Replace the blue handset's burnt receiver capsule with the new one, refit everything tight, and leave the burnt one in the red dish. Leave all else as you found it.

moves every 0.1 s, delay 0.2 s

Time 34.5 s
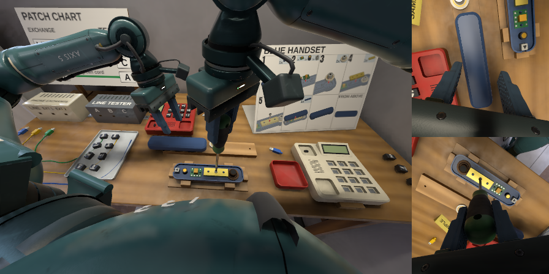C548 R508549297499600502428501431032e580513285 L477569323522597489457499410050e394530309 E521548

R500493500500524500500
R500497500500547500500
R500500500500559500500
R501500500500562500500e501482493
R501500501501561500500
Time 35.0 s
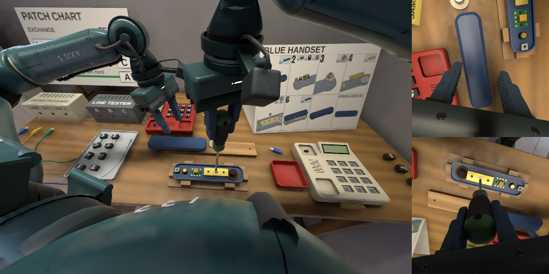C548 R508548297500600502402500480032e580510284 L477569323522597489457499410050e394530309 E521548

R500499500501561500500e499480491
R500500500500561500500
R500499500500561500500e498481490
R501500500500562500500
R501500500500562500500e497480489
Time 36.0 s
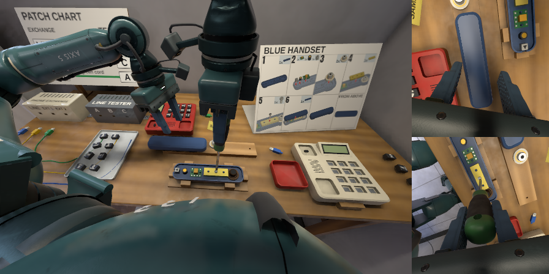C548 R508548297502600499545500589032e577490274 L477569323522597489457499410050e394530309 E521548

R500499500501561500500e493480483
R500499500501561500500
R499500500500561500500e490479482
R500500500500561500500
R500500500500560500500
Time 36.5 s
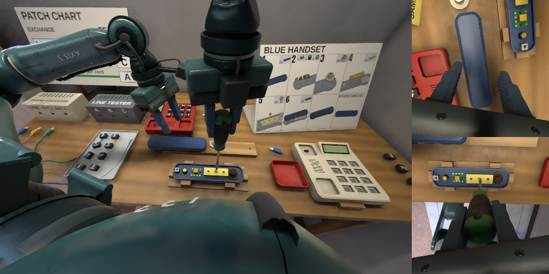C548 R508547297500600498600500509032e575481267 L477569323522597489457499410050e394530309 E521548

R500500500500554500500e497493491
R500500500501544500500e502500498
R500503500501526500500
R500506500500510500500
R500505500
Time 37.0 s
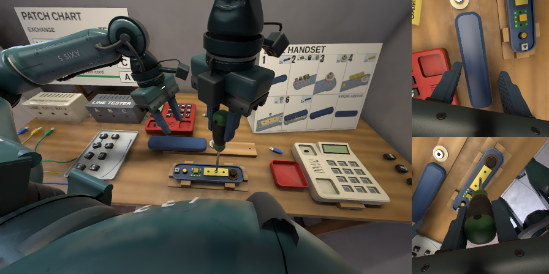C548 R507548297498600499565501424032e571475261 L477569323522597489457499410050e394530309 E521548

R500503500
hold
hold
R500502500500475500500
R500502500500450500500e512517517
R501502500500438500500
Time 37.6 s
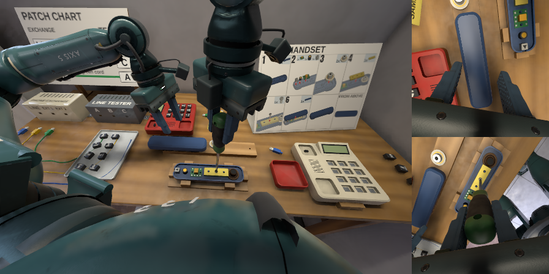C548 R507549297498600498572500431032e572477263 L477569323522597489457499410050e394530310 E521548

R501502500500438500500e511522519
R501502500499438500500
R501502501499437500500e507521516
R501502501499437500500
R501502500500437500500
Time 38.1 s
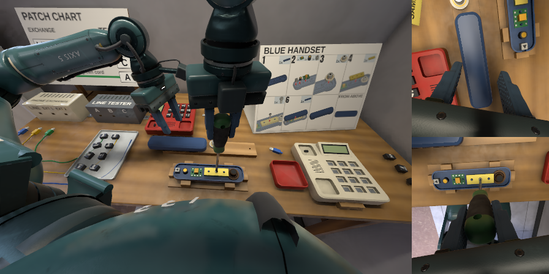C548 R508549297500600498597500523032e577486271 L477569323522597489457499410050e394530309 E521548

R500502500500438500500e504520513
R500502501500438500500
R500502501500438500500e502518511
R500502501500437500500
R500502500500437500500
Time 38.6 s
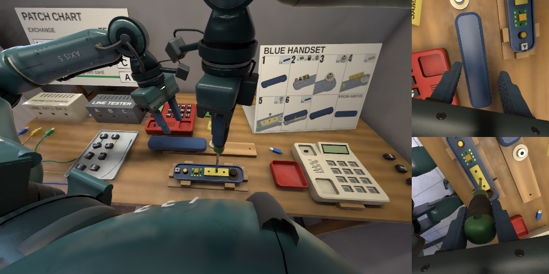C548 R508549297502600499510500599032e579498279 L477569323522597489457499410050e394530309 E521548

R500502500500437500500e502519508
R500502500500438501500
R500502500500437501500e502518507
R499502501499437500500
R499502501499437500500e502506502
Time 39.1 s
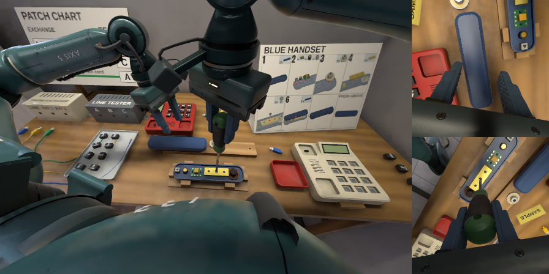C548 R508549297502600502415500552032e580507283 L477569323522597489457499410050e394530309 E521548

R499502500500438501500
R500503499500439501500e503508502
R499502500499445501500e503502500
R499502500499455501500
R499498500500473501500
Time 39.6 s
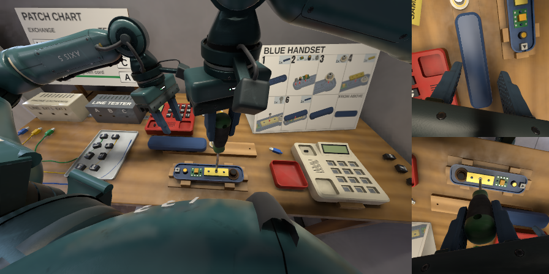C548 R508549297499600503414501449032e580510284 L477569323522597489457499410050e394530309 E521548

R499494500500493501500e500498499
R500494500500522500500e500488495
R501497500500547500500e500483493
R501499501500559500500
R501500501500561500500e499480491
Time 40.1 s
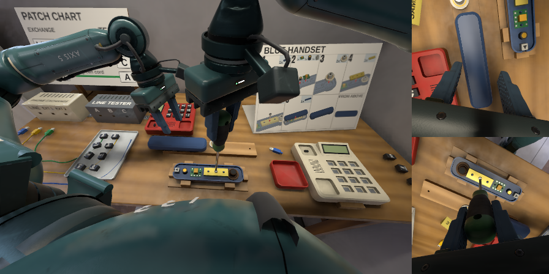C548 R508547297499600503409500459032e581507283 L477569323522597489457499410050e394530309 E521548

R501500500500561500500
R501499500500561500500e497480490
R500499500500562500500
R500500500500562500500
R500500499500561500500
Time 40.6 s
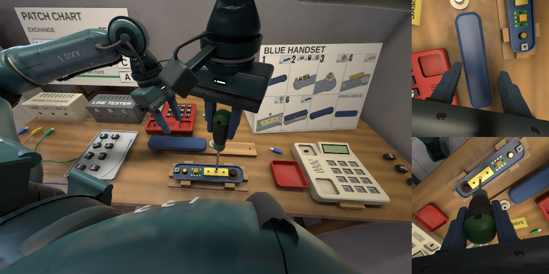C548 R508547297501600502423500564032e580497278 L477569323522597489457499410050e394530309 E521548

R500500500500561500500
R500500500500562500500e495481488
R500500500500562500500
R500499500500561499500e493480486
R500500500500561499500
